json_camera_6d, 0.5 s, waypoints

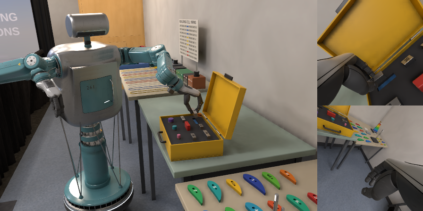R -413 30 1092, 5 94 33, 66 22 -72, 16, tips 15 31 125, 22 62 126, 4 62 125. L 169 23 1255, 18 91 37, -97 22 -8, 9, tips 15 -33 124, 21 -57 125, 4 -58 125. Base. Camera 1347, -5 -94 -33
{"right": {"position": [-0.413, 0.030, 1.092], "rotation": [0.747, -0.250, 0.617, 0.664, 0.215, -0.716], "gripper": 0.016, "thumb": [0.015, 0.031, 0.125], "index": [0.022, 0.062, 0.126], "middle": [0.004, 0.062, 0.125]}, "left": {"position": [0.169, 0.023, 1.255], "rotation": [0.153, 0.344, -0.927, -0.972, 0.220, -0.078], "gripper": 0.009, "thumb": [0.015, -0.033, 0.124], "index": [0.021, -0.057, 0.125], "middle": [0.004, -0.058, 0.125]}, "base": [0.000, 0.000, 0.000]}

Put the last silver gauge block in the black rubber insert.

{"right": {"position": [-0.414, 0.029, 1.093], "rotation": [0.746, -0.251, 0.616, 0.664, 0.215, -0.716], "gripper": 0.016, "thumb": [0.015, 0.032, 0.125], "index": [0.022, 0.062, 0.126], "middle": [0.004, 0.062, 0.125]}, "left": {"position": [0.172, 0.038, 1.246], "rotation": [0.136, 0.345, -0.929, -0.972, 0.226, -0.058], "gripper": 0.000, "thumb": [0.018, -0.048, 0.119], "index": [0.020, -0.046, 0.121], "middle": [0.005, -0.053, 0.123]}, "base": [0.000, 0.000, 0.000]}
